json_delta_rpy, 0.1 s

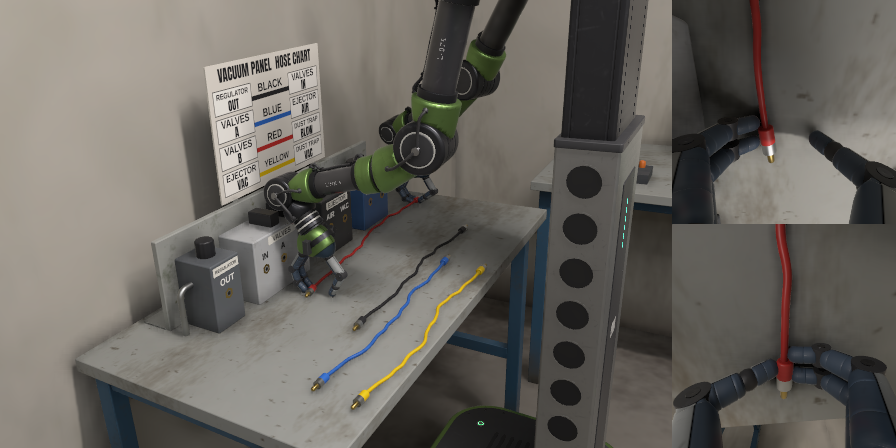R 460 -374 798, 1 0 -100, 100 0 1, 9, tips 0 -13 127, 12 12 130, -12 13 130. L 399 256 811, 1 0 -100, -100 -1 -1, 51, tips 0 35 139, 12 -33 141, -12 -33 141. Base. Camera -348 1298 1469, 51 -78 -37, -84 -53 -6

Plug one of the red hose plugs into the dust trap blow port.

{"right": {"grip": 0.00}, "left": {"position": {"x": 0.2, "y": -0.1, "z": -1.0}, "grip": 0.27, "thumb": {"thumb_x": 0.0, "thumb_y": -1.7, "thumb_z": -1.0}, "index": {"index_x": 0.0, "index_y": 1.4, "index_z": -0.8}, "middle": {"middle_x": 0.0, "middle_y": 1.4, "middle_z": -0.8}}}
